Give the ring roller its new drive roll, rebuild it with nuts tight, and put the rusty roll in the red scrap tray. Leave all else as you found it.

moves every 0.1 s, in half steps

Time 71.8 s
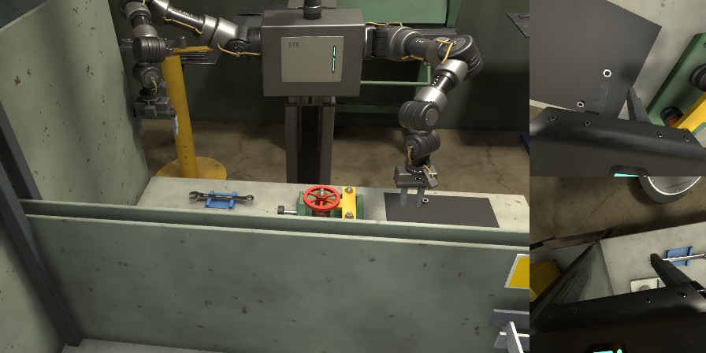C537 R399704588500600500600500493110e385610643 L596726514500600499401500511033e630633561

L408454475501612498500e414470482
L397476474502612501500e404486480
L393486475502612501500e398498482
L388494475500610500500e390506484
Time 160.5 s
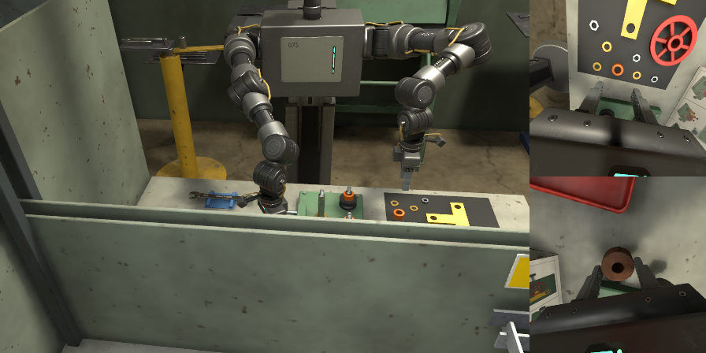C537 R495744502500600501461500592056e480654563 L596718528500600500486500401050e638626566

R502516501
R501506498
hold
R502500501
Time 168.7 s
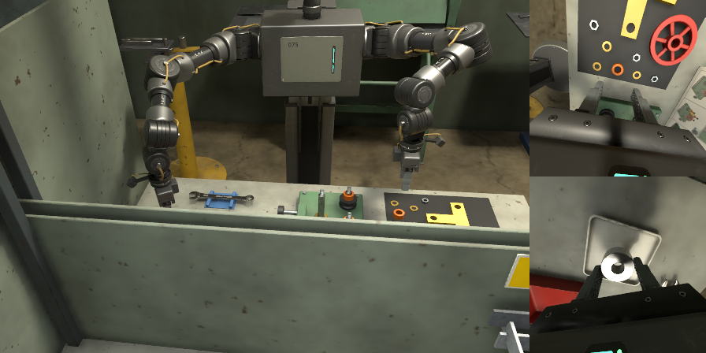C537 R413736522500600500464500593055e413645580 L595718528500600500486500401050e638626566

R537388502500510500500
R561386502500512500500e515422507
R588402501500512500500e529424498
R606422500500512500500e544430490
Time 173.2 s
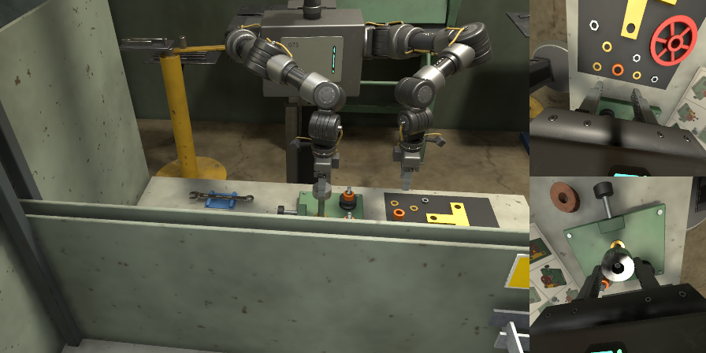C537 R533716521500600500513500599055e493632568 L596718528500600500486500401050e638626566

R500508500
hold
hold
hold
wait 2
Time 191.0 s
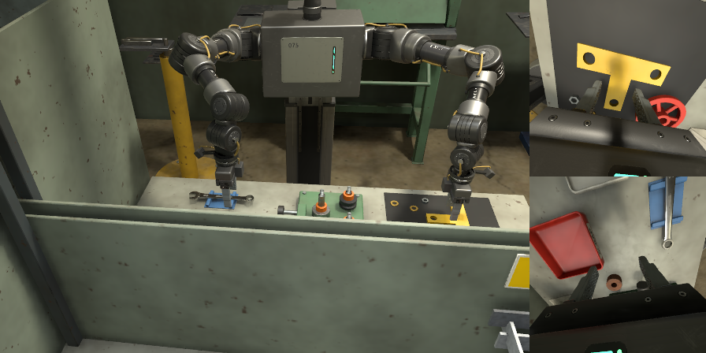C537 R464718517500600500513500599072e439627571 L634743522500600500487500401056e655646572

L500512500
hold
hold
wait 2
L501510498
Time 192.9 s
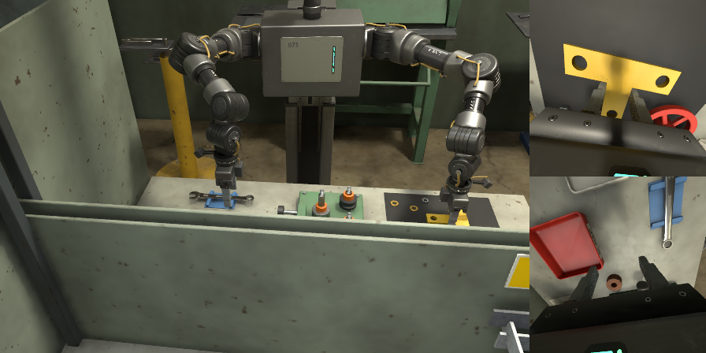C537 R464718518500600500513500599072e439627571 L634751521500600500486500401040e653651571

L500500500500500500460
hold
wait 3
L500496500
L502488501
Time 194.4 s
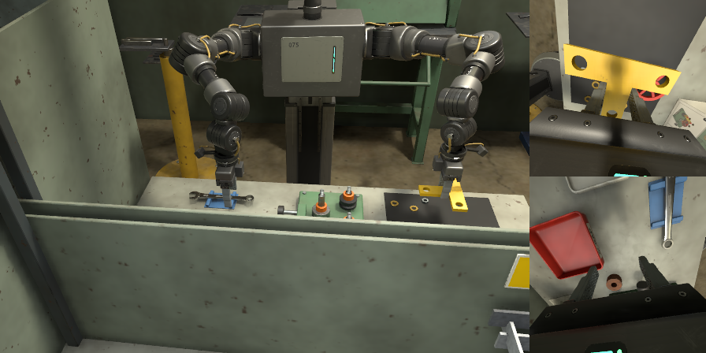C537 R464718517500600500513500599072e439627571 L621720521500600500486500401040e651634572

L386440502e435448474
L375460504e426460470
L366478504e418480464
L368488505e413490464
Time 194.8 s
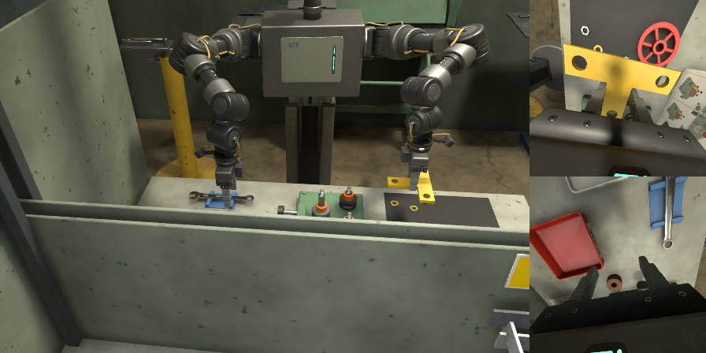C537 R464718517500600500513500599072e439627571 L595714521500600500486500401040e637627566

L368494505e403488466
L369494501e396484472
L369494501e392488476
L370494504e392498481
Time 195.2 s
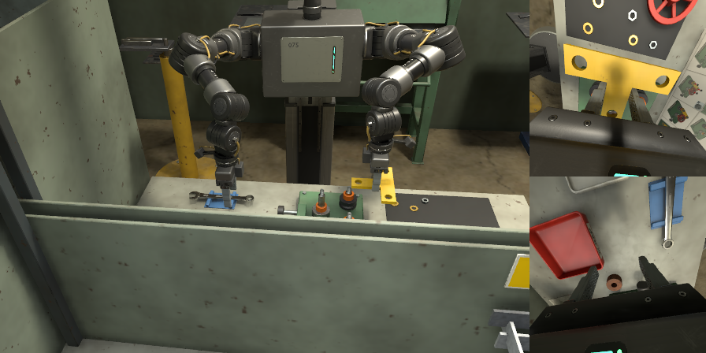C537 R464718517500600500513500599072e439627571 L569714522500600500486500401040e616625560

L371494502e388502485
L376494497e383506490
L391494498e395506498
L410492500498498499500e415508502
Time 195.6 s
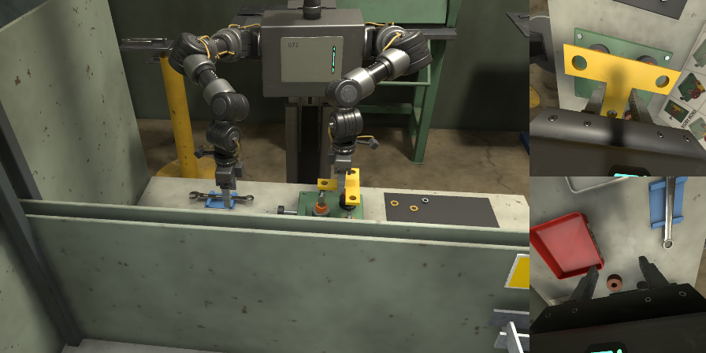C537 R464718517500600500513500599072e439627571 L544713521500600501486501401040e593626557

L440494501e438504504
L462494500e458502505
L482496501e479500503
Le493500501
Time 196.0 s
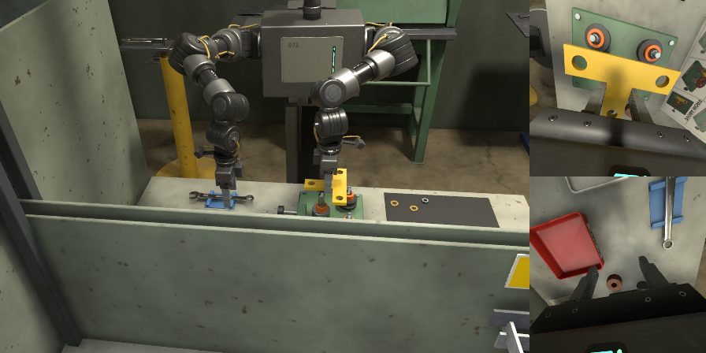C537 R464718517500600500513500599072e439627571 L537713521500600500487500401040e584627558

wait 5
L502494501
hold
hold
hold
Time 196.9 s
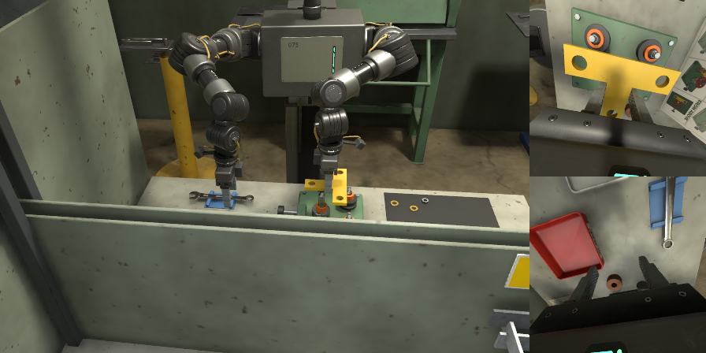C537 R464718517500600500513500599072e439627571 L537713521500600500487500401040e584627558

L515496500
L529498498
L539502496
L537504495
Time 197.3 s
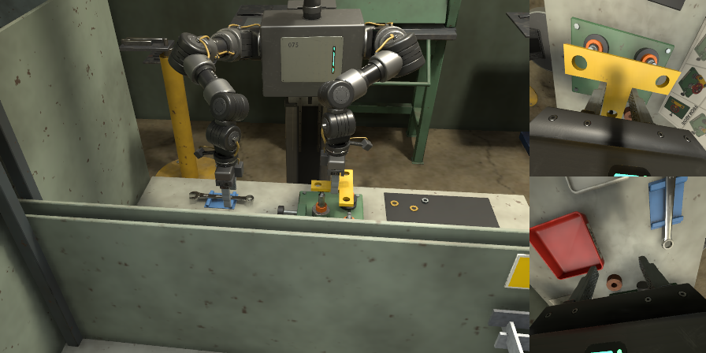C537 R464718517500600500513500599072e439627571 L543714520500600500487500401040e589628557

L526506497
L509506500
L499514502
L497522501
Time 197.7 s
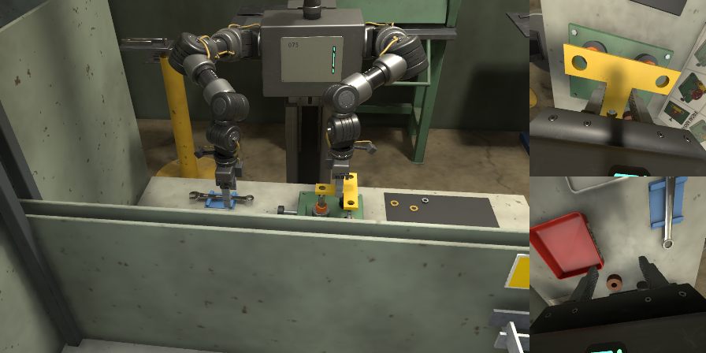C537 R464718517500600500513500599072e439627571 L545718520500600500487500401040e591629557

L500522500
L502512501
L502504501
L501504503e497498501
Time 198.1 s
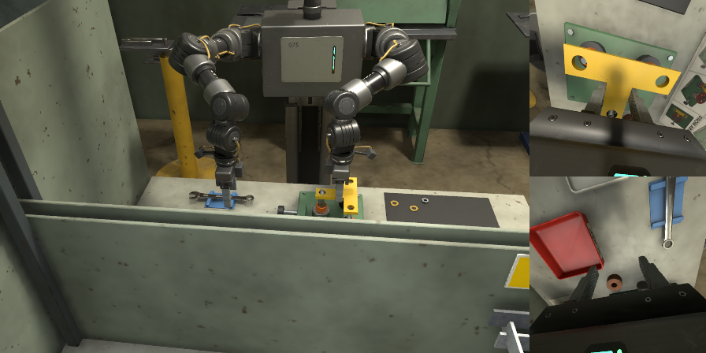C537 R464718517500600500513500599072e439627571 L545721519500600500487500401040e591632556

L499506502e496500500
L500506500e496502500
Le496502500
L500498500
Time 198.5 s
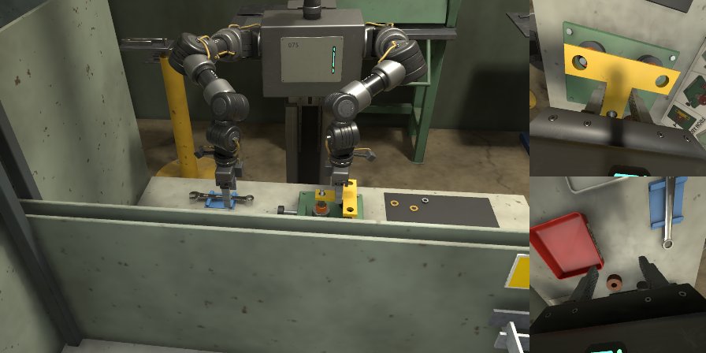C537 R464718517500600500513500599072e439627571 L545723520500600500487500401040e591633556

hold
hold
hold
L500512500
L502528501
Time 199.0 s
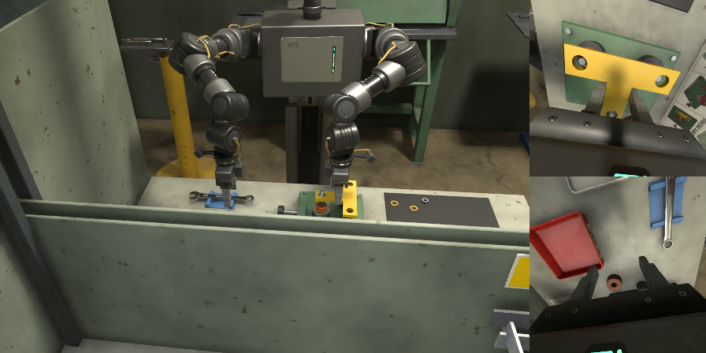C537 R464718517500600500513500599072e439627571 L545725520500600500487500401040e591633556

L502532501
L502522501
L501512503
L502506501
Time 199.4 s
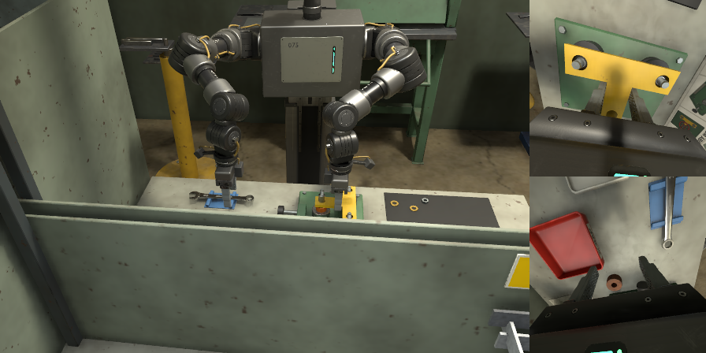C537 R464718517500600500513500599072e439627571 L545730520500600500487500401040e591638555

L502506501
L503504499
hold
hold
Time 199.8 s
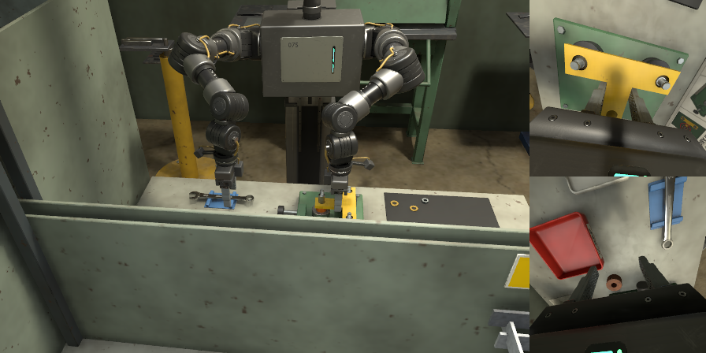C537 R464718518500600500513500599072e439627571 L545731520501600500487500401040e590638555

hold
L504506502499500502516
hold
hold
hold
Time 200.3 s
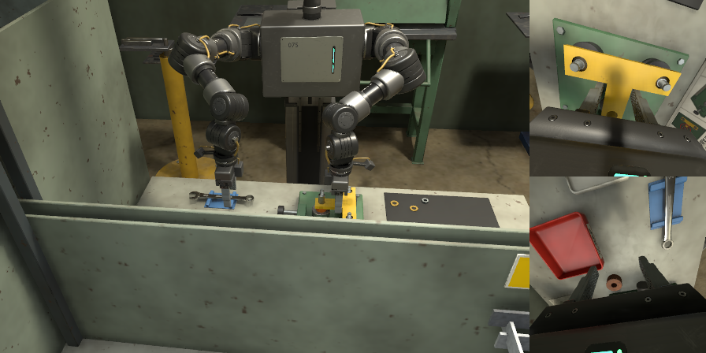C537 R464718517500600500513500599072e439627571 L546731520500600500487500401056e591639555

L500500500
hold
L497496501
L499492502
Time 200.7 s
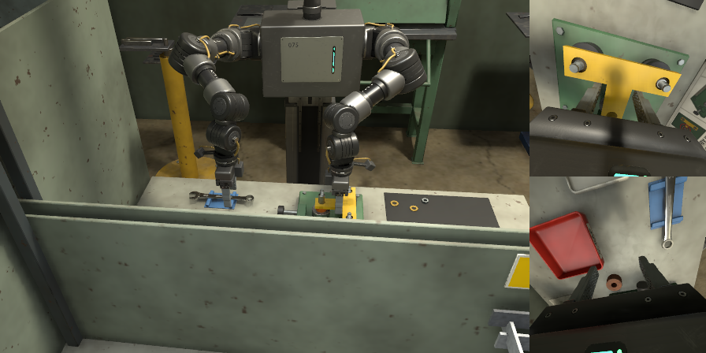C537 R464718517500600500513500599072e439627571 L545731520500600500487500401056e591639555

L500480500500502500496
L502466501
L517454492500500500500
L546452482e528460506
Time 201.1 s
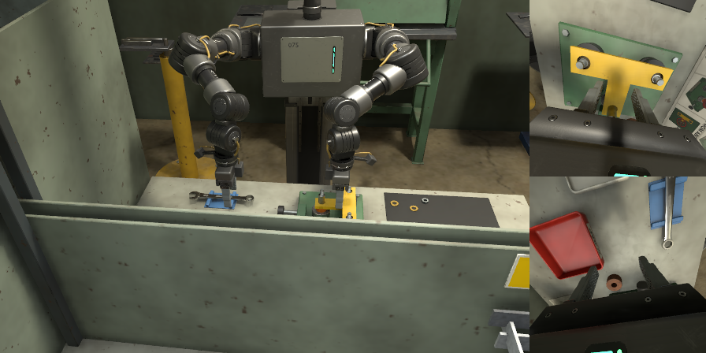C537 R464718517500600500513500599072e439627571 L547725519500600500486500401052e592635555

L578462470
L606478466
L621492462
L626498457
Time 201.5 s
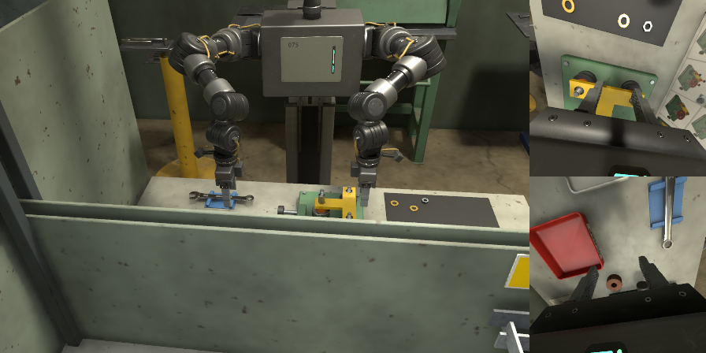C537 R464718517500600500513500599072e439627571 L566720512500600500487500401052e605630557

L625498454
L623496458
L623496458
L624500456
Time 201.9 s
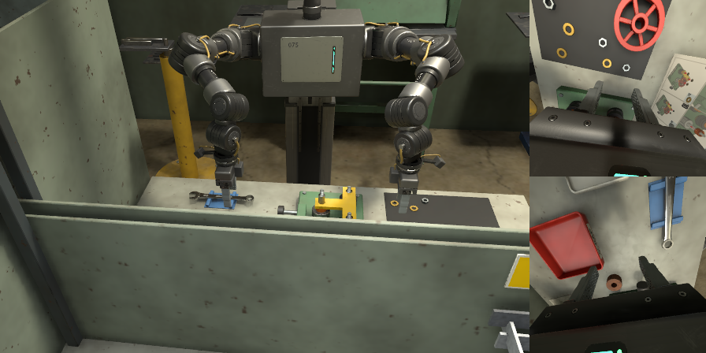C537 R464718517500600500513500599072e439627571 L592719503500600500487500401052e617631558

L619518458
L607542459e507558490
L583566468e495578487
L552580482e493578490
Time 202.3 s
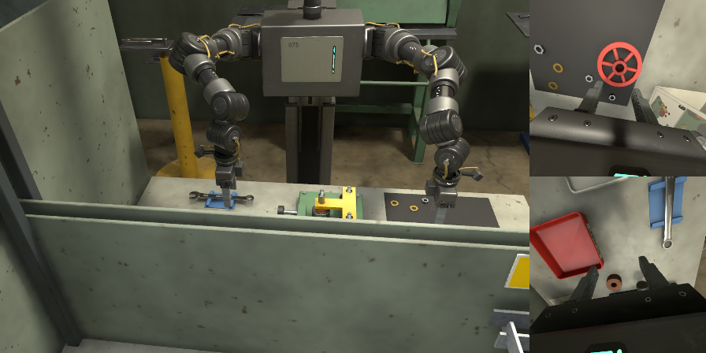C537 R464718517500600500513500599072e439627571 L613727495499600500487500401052e619641556

L525572494e495564496
L509554500
L502530501
L500514500
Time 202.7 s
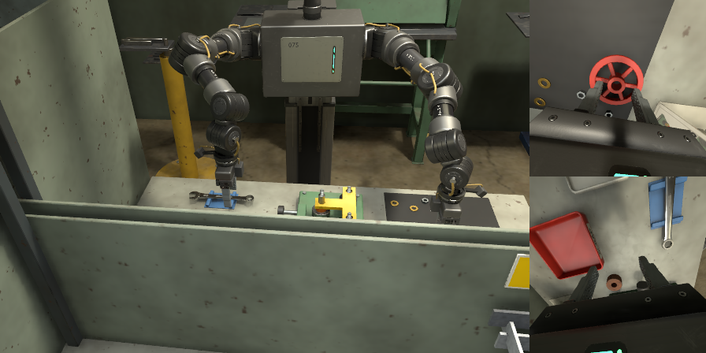C537 R464718517500600500513500599072e439627571 L617738495500600500487500401052e618651555

hold
hold
hold
hold
L497510503
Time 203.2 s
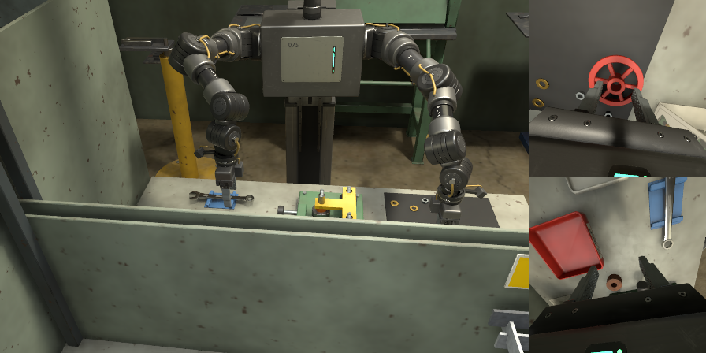C537 R464718517500600500513500599072e439627571 L617739495500600500487500401052e618652555

L493520506
L491528505
L495526502
L498522499
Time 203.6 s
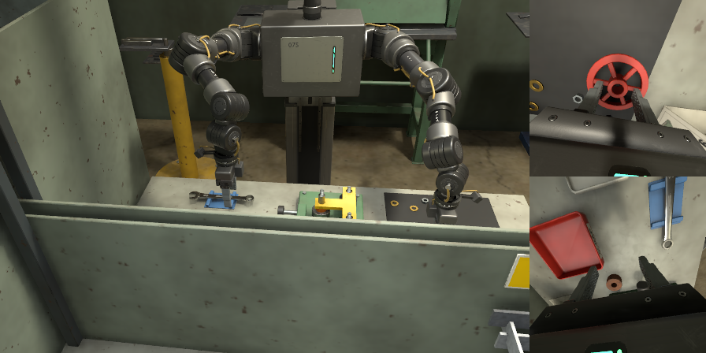C537 R464718517500600500513500599072e439627571 L616744495500600500487500401052e618655555

L500516500
L500510500
hold
hold
L498498499500500500460
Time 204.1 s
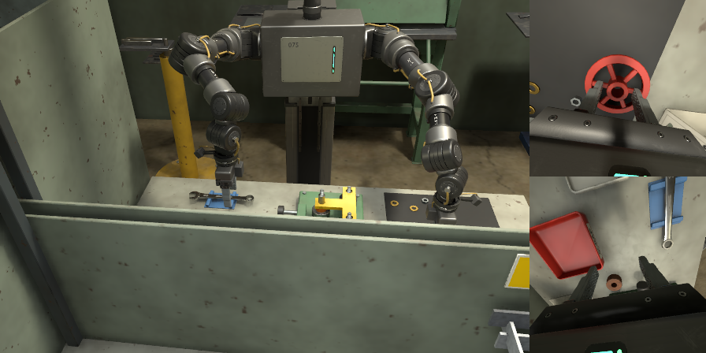C537 R464718517500600500513500599072e439627571 L616746495500600500487500401052e617656555

L498498499500500500460
L500500500500500500460
L500500500500500500460
L500500500500500500490
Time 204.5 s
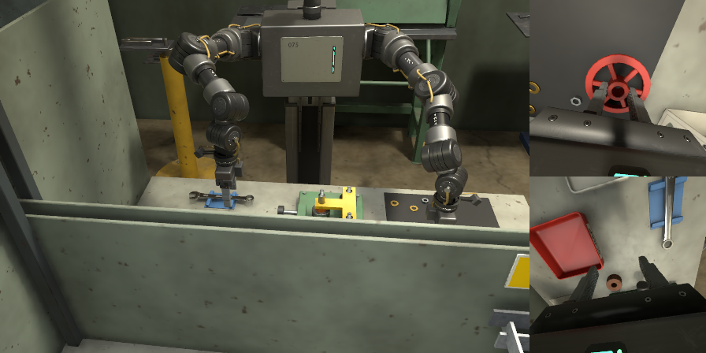C537 R464718518500600500513500599072e439627571 L616746495500600500487500401036e616657555

L500500500500500500490
L500500500500500500490
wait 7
L501500498
hold
hold
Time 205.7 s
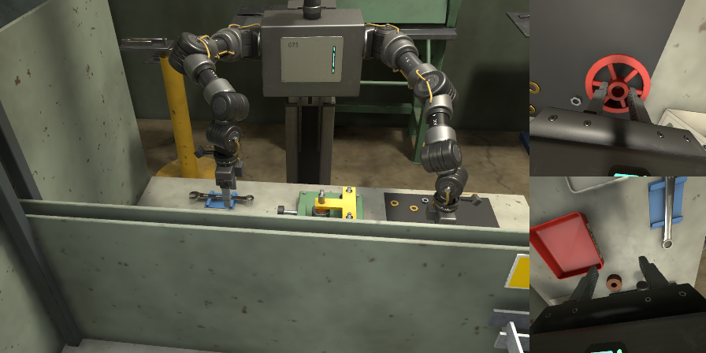C537 R464718518500600500513500599072e439627571 L616746495500600500487500401036e616657555

L501496498
L501488498
L498470499
L495446502
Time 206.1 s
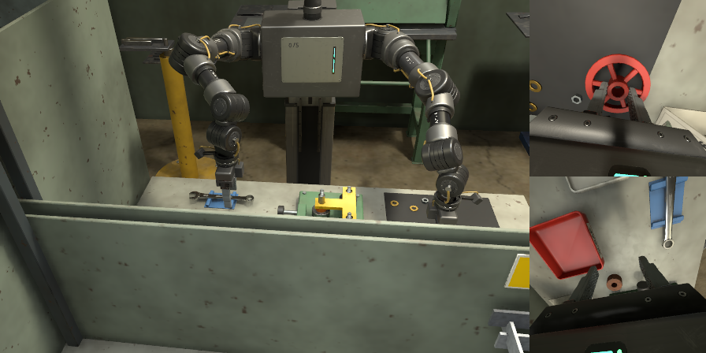C537 R464718517500600500513500599072e439627571 L615743495500600500487500401036e617655555

L487418505
L475394506
L455378512
L433380520
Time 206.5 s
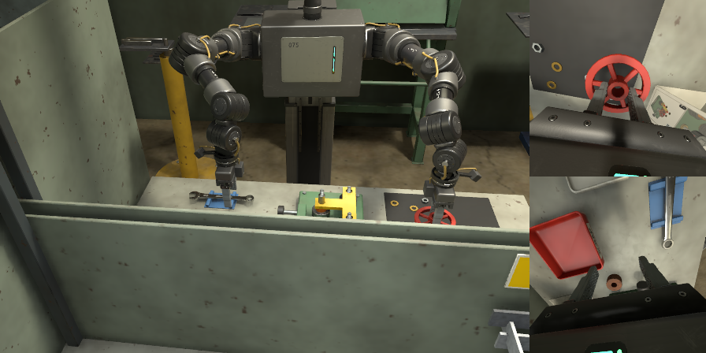C537 R464718517500600500513500599072e439627571 L609722496500600500487500401036e618642556

L410398529e487418514
L391420535e474426512
L384452541e465442508
L379474543e459464503
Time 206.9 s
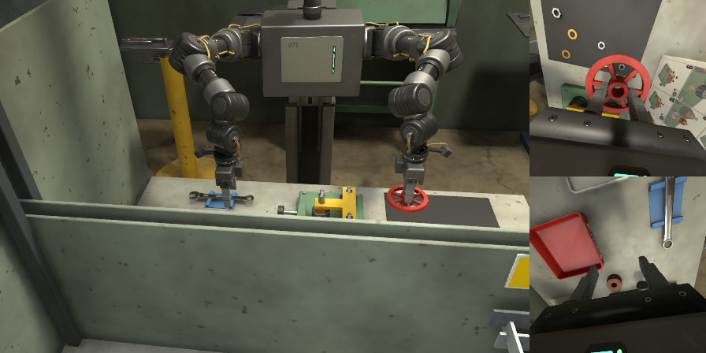C537 R464718517500600500513500599072e439627571 L588709503500600500487500401036e614627558

L373492545e450482499
L364498545e435488497
L365500543e424488498
L365498543e416492501
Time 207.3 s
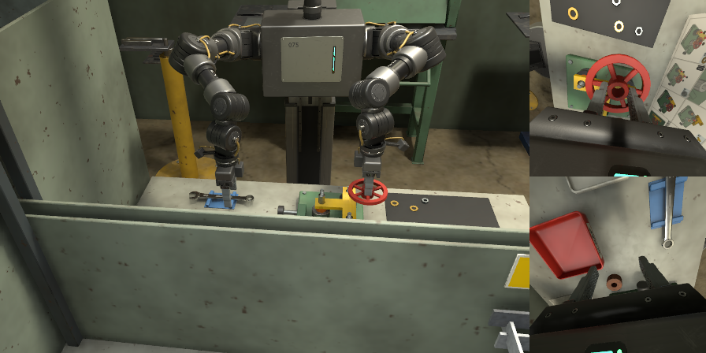C537 R464718517500600500513500599072e439627571 L561709512500600500487500401036e602624558

L363494542e408498504
L370492539e404504506
L382494536e409504511
L402498530e423506513
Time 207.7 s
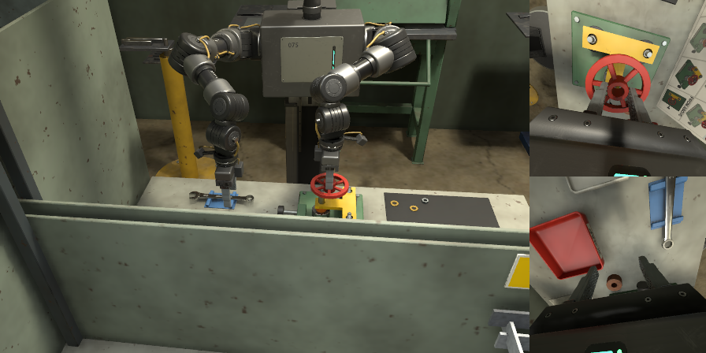C537 R464718517500600500513500599072e439627571 L535709519500600500487500401036e583625559

L430496523e441502512
L453494516
L477492507
hold
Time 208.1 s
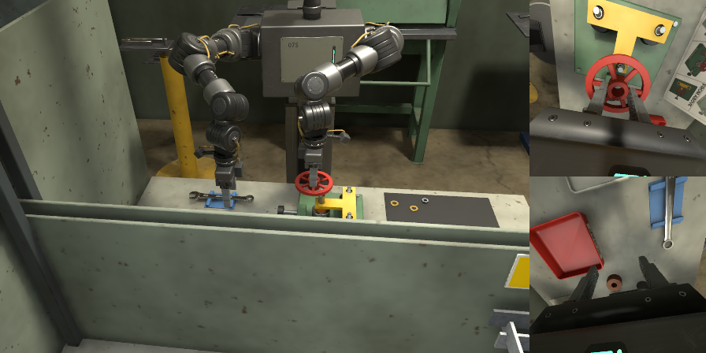C537 R464718517500600500513500599072e439627571 L526709522500600500487500401036e573626561

hold
hold
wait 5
L501494503
hold
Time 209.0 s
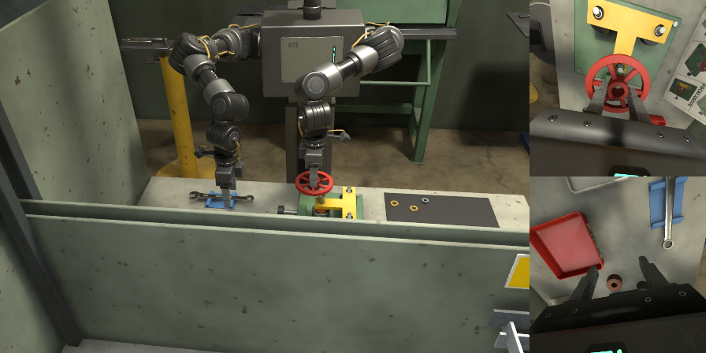C537 R464718517500600500513500599072e439627571 L526708522500600500487500401036e573626561

hold
hold
L513498501
L523498502e526490497
L531500499e530486496
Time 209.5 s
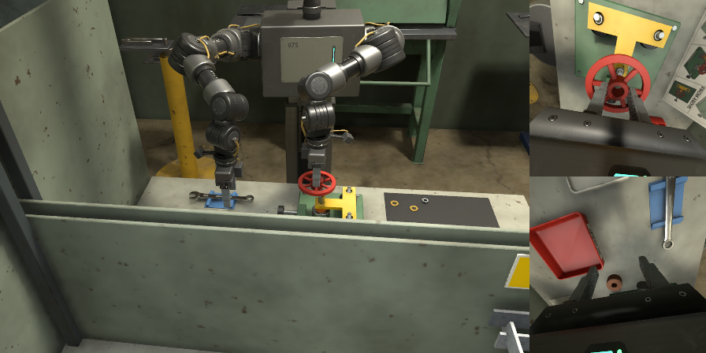C537 R464718517500600500513500599072e439627571 L529709522500600500487500401036e576625561

L529500498e525486498
L520502500e516494499
L506504501e507502499
L499514502e499510497
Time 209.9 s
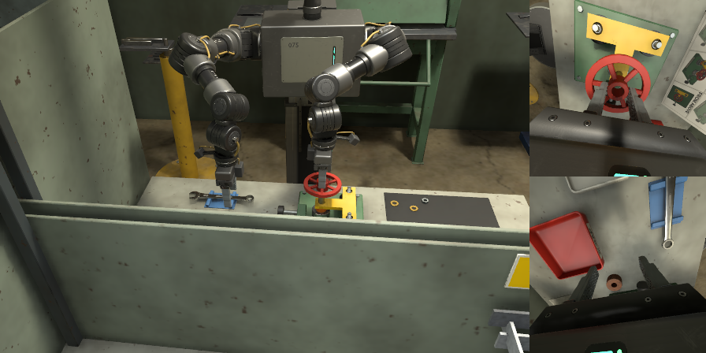C537 R464718517500600500513500599072e439627571 L533710522500600500487500401036e579624560

L497522501e495514496
L500520500e500512496
L502512501e503508497
L504508502e503506497
